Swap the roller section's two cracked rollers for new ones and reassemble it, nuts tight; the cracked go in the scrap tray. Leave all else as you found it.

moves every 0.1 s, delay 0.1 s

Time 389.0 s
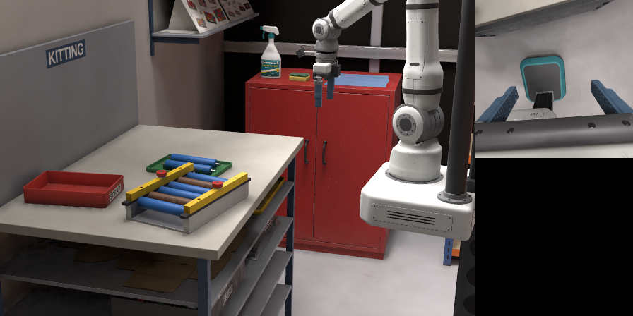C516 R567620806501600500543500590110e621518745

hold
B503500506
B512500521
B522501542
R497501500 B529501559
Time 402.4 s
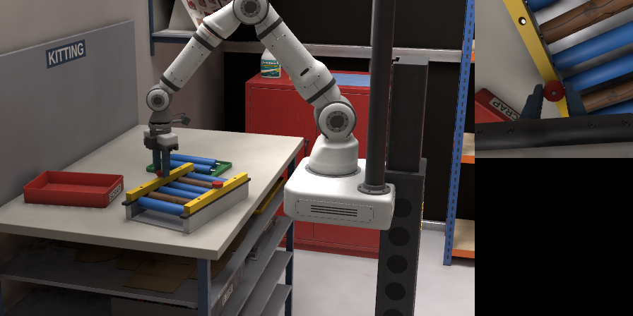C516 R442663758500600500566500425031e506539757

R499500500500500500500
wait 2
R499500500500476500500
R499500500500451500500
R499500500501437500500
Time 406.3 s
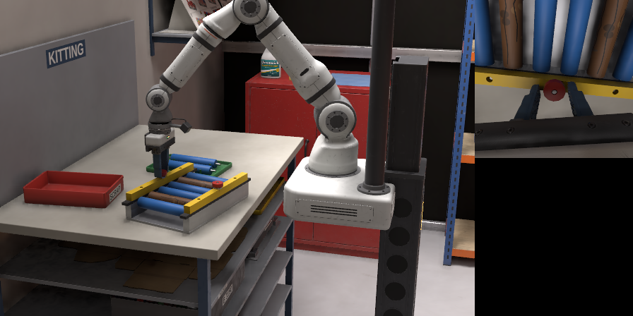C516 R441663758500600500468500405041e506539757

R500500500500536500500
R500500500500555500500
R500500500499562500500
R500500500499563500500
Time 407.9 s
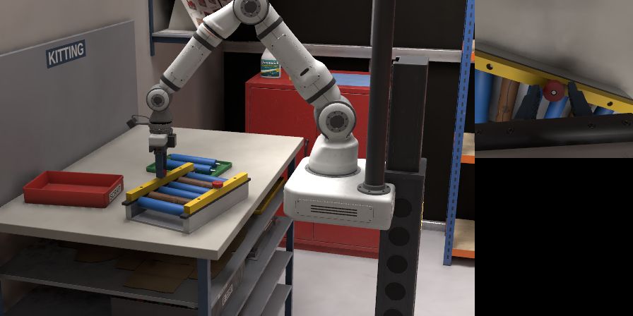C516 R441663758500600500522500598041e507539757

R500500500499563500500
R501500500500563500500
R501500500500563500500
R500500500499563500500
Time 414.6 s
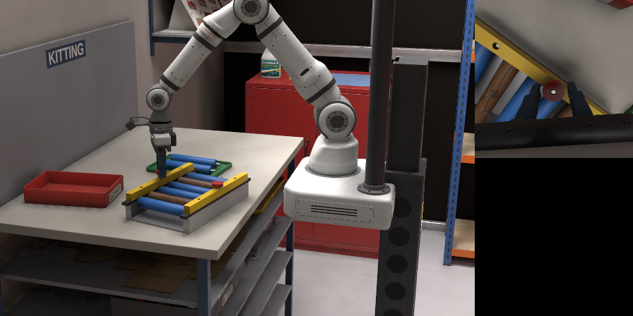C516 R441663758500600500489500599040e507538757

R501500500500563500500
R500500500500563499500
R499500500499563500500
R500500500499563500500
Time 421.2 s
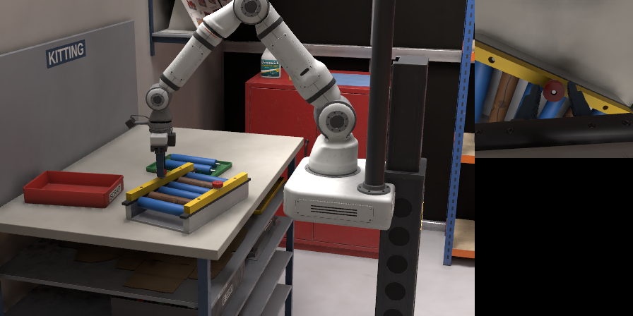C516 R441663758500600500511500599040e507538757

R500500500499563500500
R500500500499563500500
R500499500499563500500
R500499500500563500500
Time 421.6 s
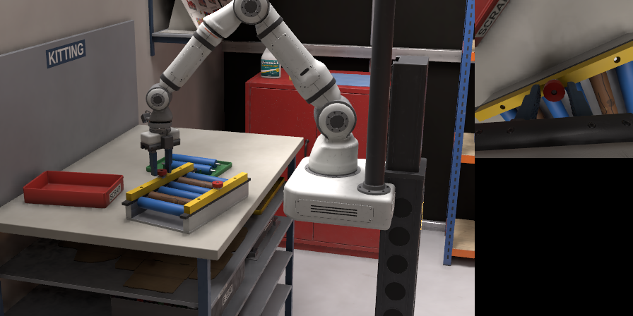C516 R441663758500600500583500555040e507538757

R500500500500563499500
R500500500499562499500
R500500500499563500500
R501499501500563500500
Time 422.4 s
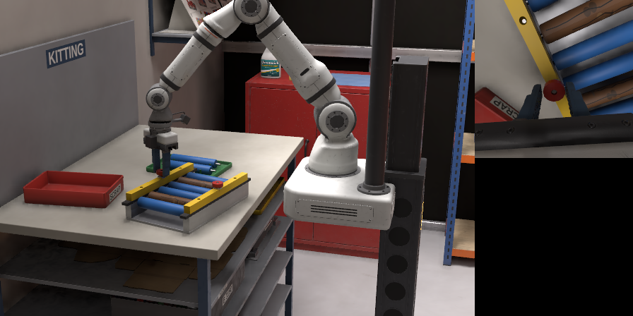C516 R441662758500600500566500425032e507538757

hold
hold
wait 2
R500500500500477500500
R500500500500454500500
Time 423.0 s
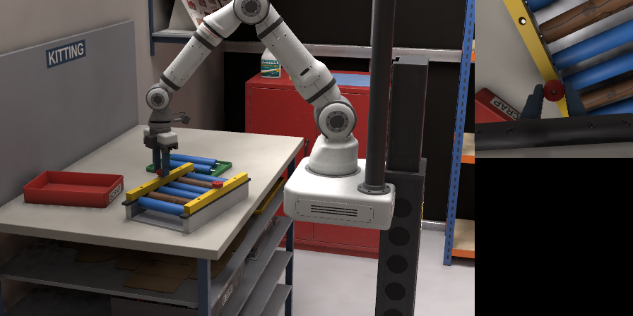C516 R441662758500600500567500426031e507538757

R500500500500442501500
R500500500500442501500
R500500500501441501500
R500500500501441501500
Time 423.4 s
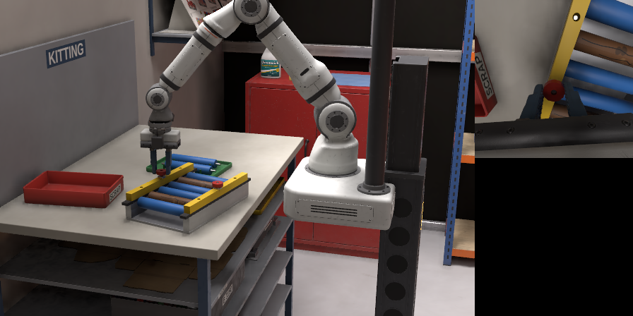C516 R441662758500600500600500495031e507538757

R500500500501441501500
R500500500500441501500
R500500500500441501500
R500499500500441500500
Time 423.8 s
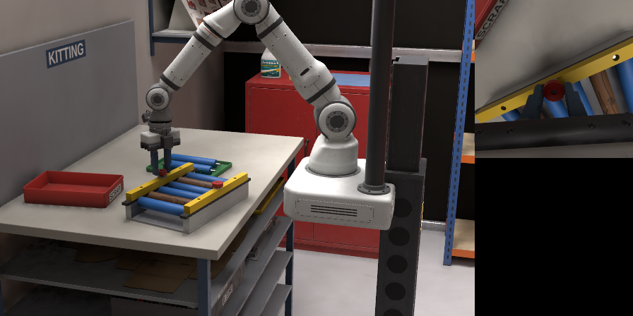C516 R441662758500600500572500569031e507538757

R500499500500441500500
R500499500500441501500
R500499500500441501500
R500499500500441501500
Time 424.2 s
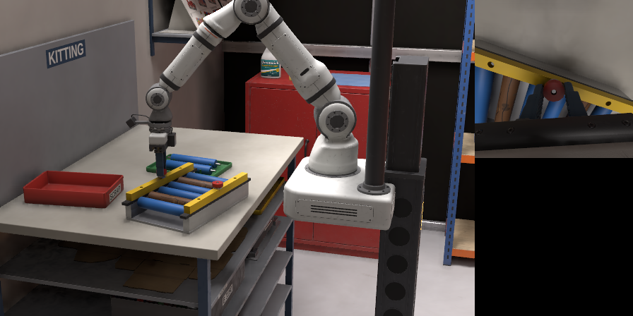C516 R441662758500600500499500600031e507538757

R500499500501442500500
R500499500501442501500
R500499500501441501500
R500499500501441501500
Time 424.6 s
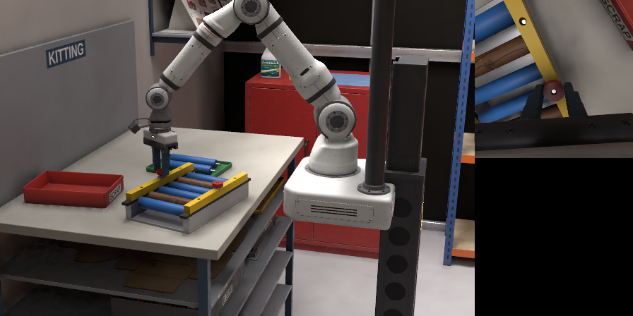C516 R441662758500600500427501568031e507538757

R500499500501441501500
R500499500501441501500
R500499500500441501500
R500499500500441501500
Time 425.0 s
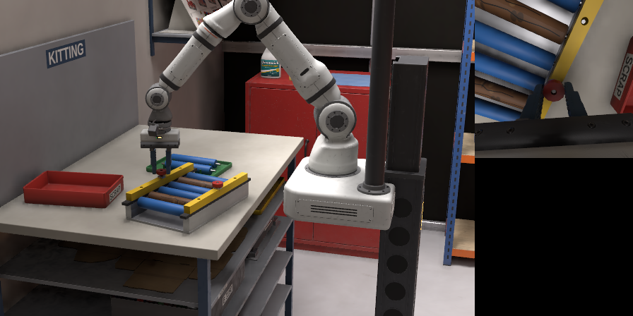C516 R441662758501600500400501493031e507538757

R500499500500441501500
R500500500500441501500
R500500500500441501500
R500500500500445501500
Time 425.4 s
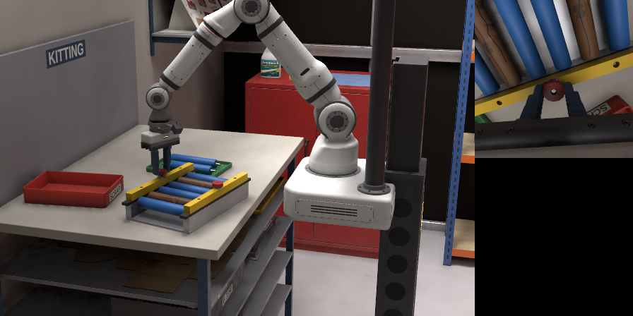C516 R441662758500600500437500422031e507538757

R500499500500464500500
R500500500500485500500
hold
hold
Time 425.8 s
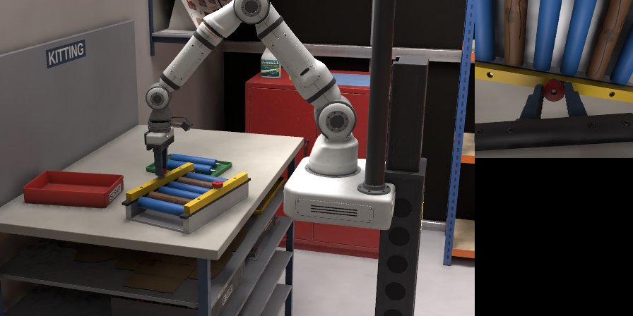C516 R441662758500600500474500403031e507538757

hold
R500498500
R500496500
R500495500
R500495500
R500495500
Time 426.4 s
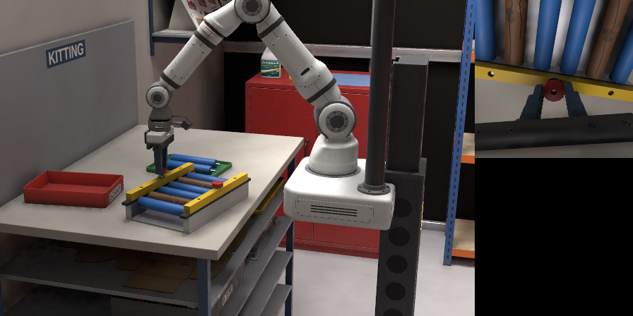C516 R441661758500600500474500403031e508538757

R500494500
R500495500
hold
hold
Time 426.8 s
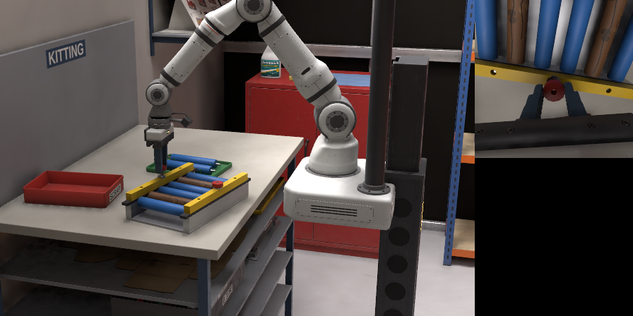C516 R441659758500600500474500403031e509537757

hold
R500489503
R498479506500502500500
R495477513500513500500
R493485520500527500500
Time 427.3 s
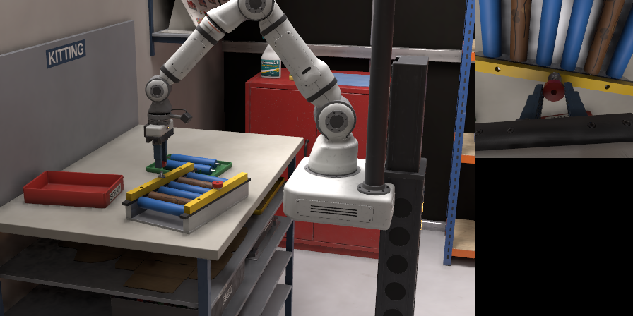C516 R441655759500600500473500404031e511535758

R488493530500541500500
R486497538500549499500
R484499542500553499500
R484500544500554500500
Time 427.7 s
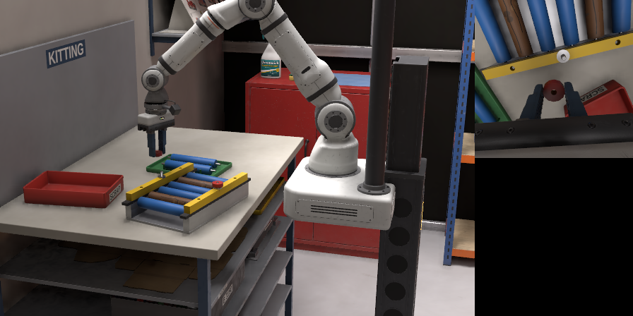C516 R437651770500600500430500428031e510536762

R483500544501555500500
R484500544501555500500
R484502540500555500500
R486505537500553500500
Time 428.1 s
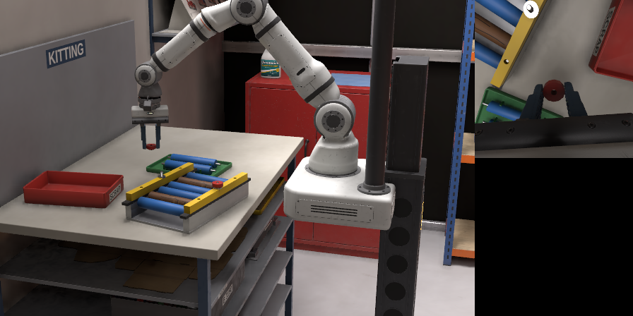C516 R430651787500600500400500496031e505541770

R489513532500545500500
R490522527500535500500
R493534519500521500500
R496544511
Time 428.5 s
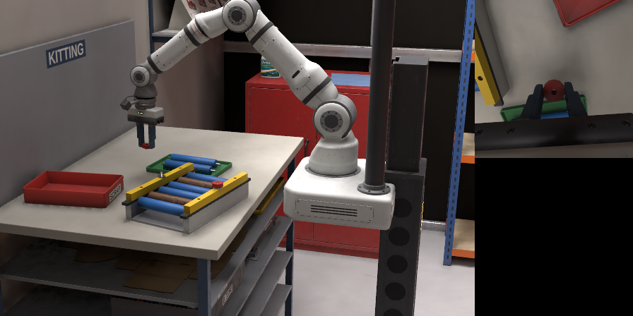C516 R425656800500600500417500556031e500548777

R498550505
R500550501
R500540500
R501529500501500501500
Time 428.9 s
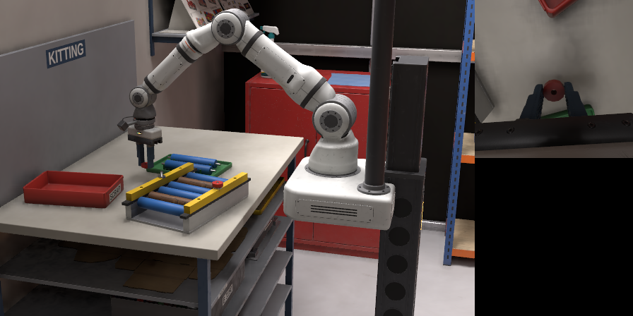C516 R424675803501600500422501562031e492558781

R500518500
R501513500
R499506500
hold
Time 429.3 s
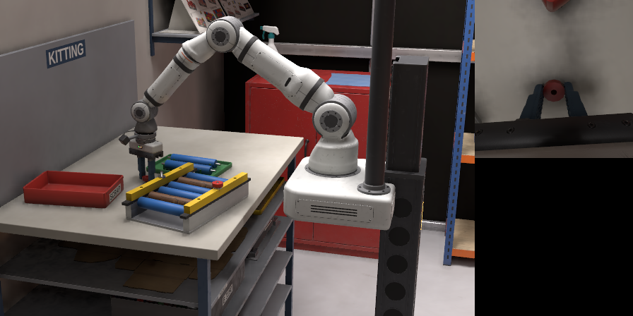C516 R424684803500600501422500562031e489562782

hold
R500501500500500500515
hold
hold
hold
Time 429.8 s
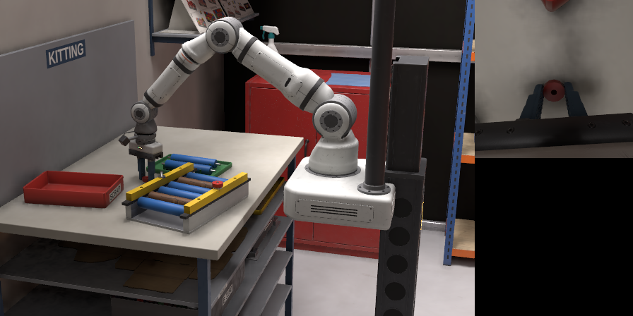C516 R424684803500600501422500562033e489563782

hold
hold
R501493500
R500481500
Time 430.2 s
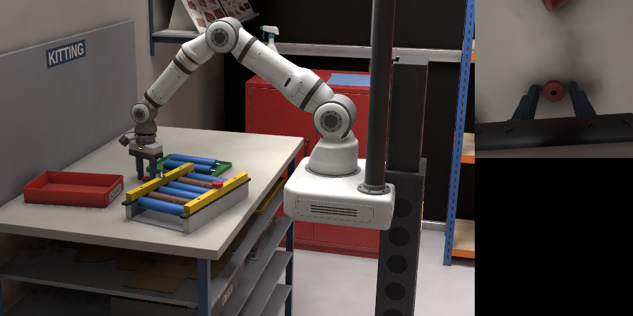C516 R424684803500600501422500562046e489563782

R500466499
R500454499
R504449496
R509449490
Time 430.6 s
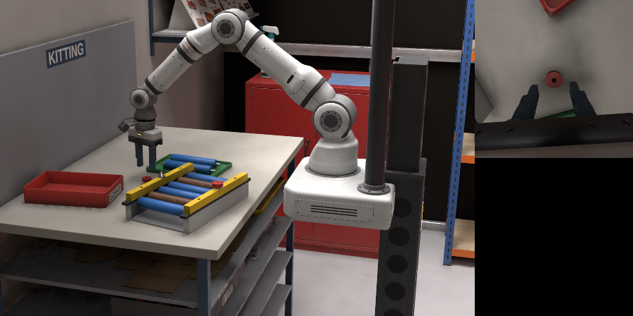C516 R424670803500600501422499562046e493556781

R514458483499510500497
R518473479499529500500
R522486474499545499500
R528494467499553499500
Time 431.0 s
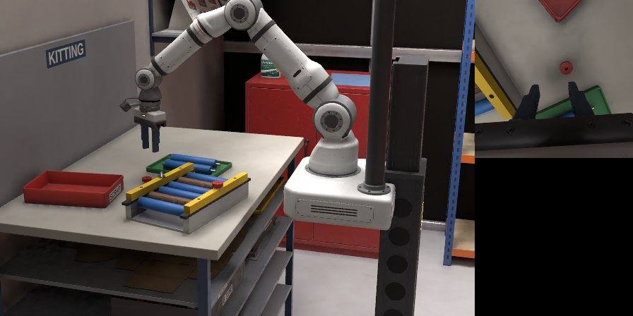C516 R430656796499600500440499580043e502545776

R533497461500556500500
R536498459500557500500
R536498458499557500500
R536499458499558500500
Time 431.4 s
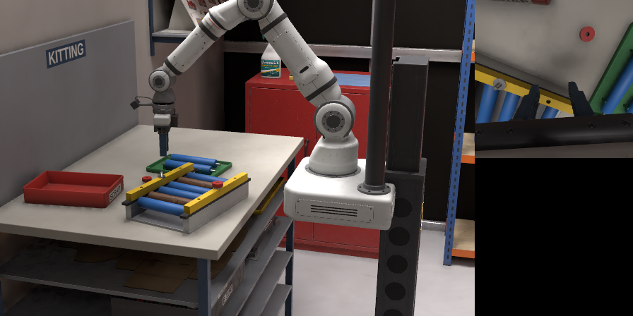C516 R443654781500600501512499599043e511536768

R536499457499558500500
R537498457499557500500
R536498457499557500500
R537498458499558500500
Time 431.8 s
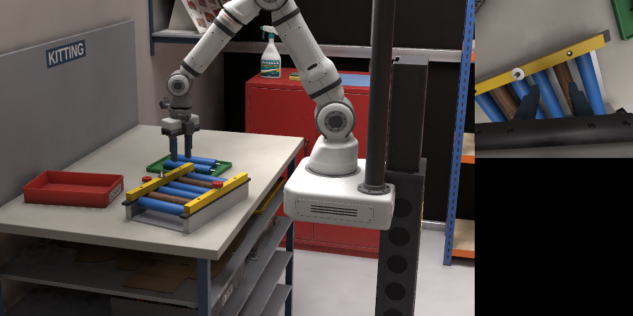C516 R458654764499600501579500561043e521529760

R536499458498558500500
R536499457498558500500
R536498458499556499500
R535498459499555499500
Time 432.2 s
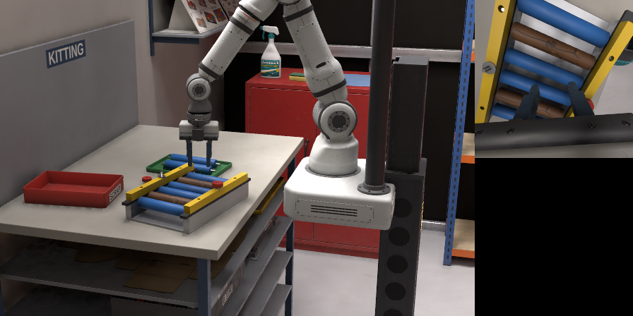C516 R472654747500600501599501486043e531525753

R531499465499548500500
R523499473499536500500
R514499483499522500500
R505500493499511499500
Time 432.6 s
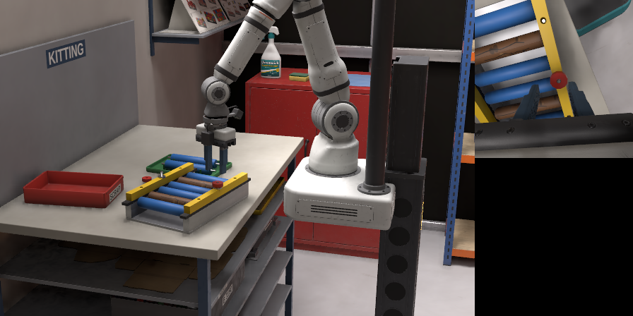C516 R483653735500600501577501436043e539522749

hold
R499500500500500500500
hold
hold
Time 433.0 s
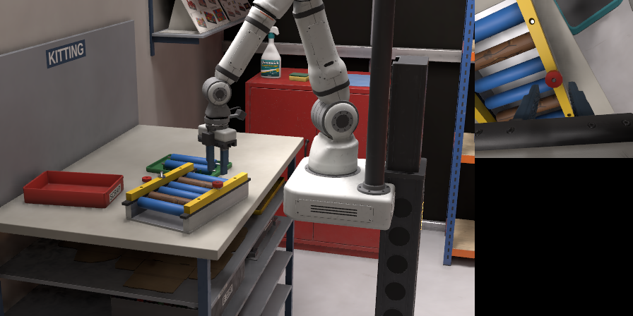C516 R484653733500600501570501429043e540522748

R501508501
R500515501
R500520501
R500518500
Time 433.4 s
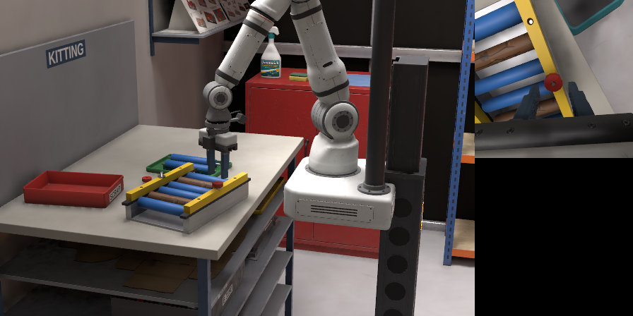C516 R484656733500600501570501429043e537523747

R501516501
R500514500499499500478
R500509500
R500503500500500500500
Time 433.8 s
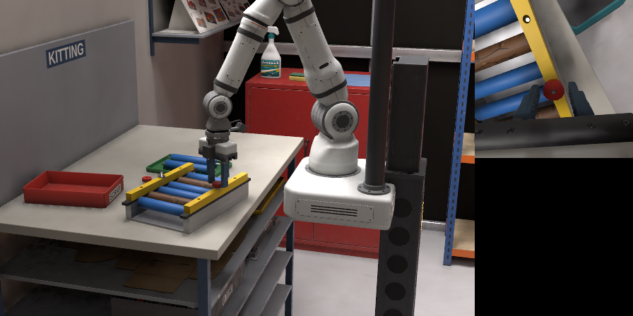C516 R484663733500600500571500430042e531525746

hold
hold
hold
R501499500500496500500
R500499500500476500500
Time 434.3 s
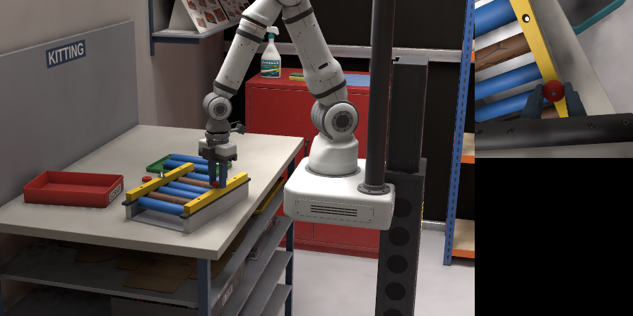C516 R484664734500600500571500429030e530526746

R500499500500453500500
R500499500500440500500
R500499500500437500500
R501499500500437500500
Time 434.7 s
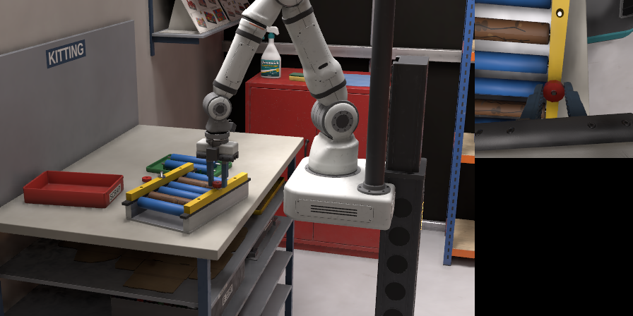C516 R484664734500600500593500464030e530526746

R501499500500437501500
R501499500500437501500
R501499500500437501500
R501499500500437500500
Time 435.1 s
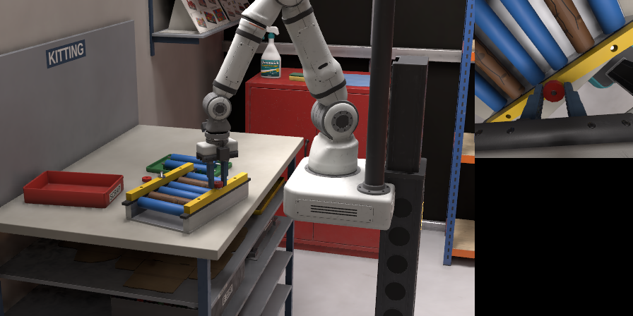C516 R484664734500600500582500558030e530526746

R501499500500437500500
R501499500500437500500
R501499500500437500500
R501499500500437501500
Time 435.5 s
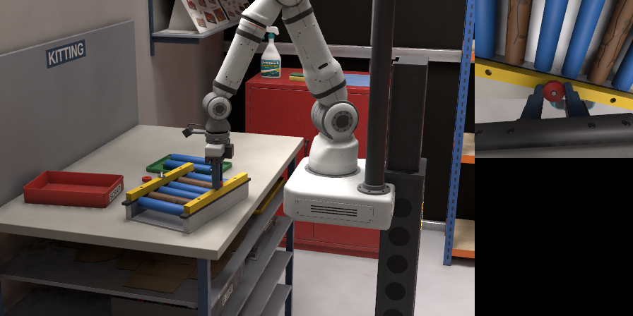C516 R484664733500600500509500600030e530526746

R501499500500437501500
R501499501501437501500
R501499501501436500500
R501499501501436500500
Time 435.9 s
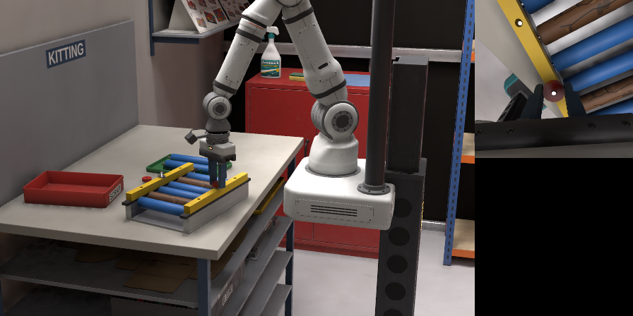C516 R484664733500600499429501571030e530525746

R501499501501437500500
R501499501501437501500
R501499501500437501500
R501499501500437500500
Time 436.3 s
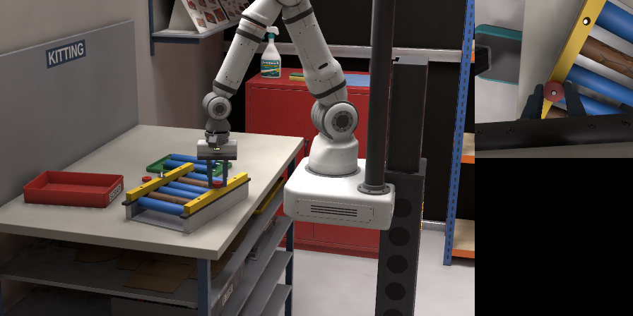C516 R484664733500600500400500502030e530525746

R501499501500437500500
R501499501500437501500
R501499501500441501500
R500499500500461501500
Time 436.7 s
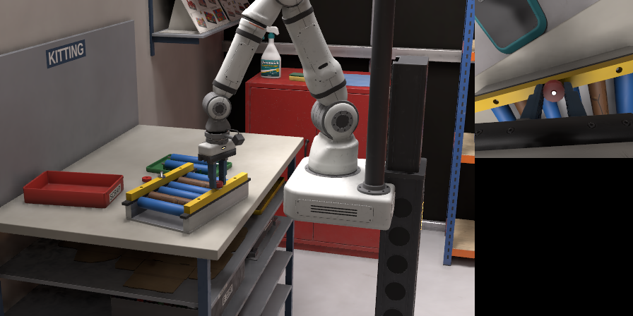C516 R484664733501600500434500425030e530525746

R501499500500483500500
hold
hold
R501499500500500500511
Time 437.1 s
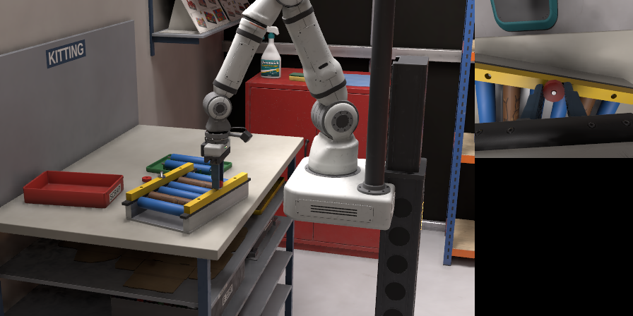C516 R484664733500600500474500403030e530525746

hold
hold
hold
R500500500500504500500
R499500500500525500500
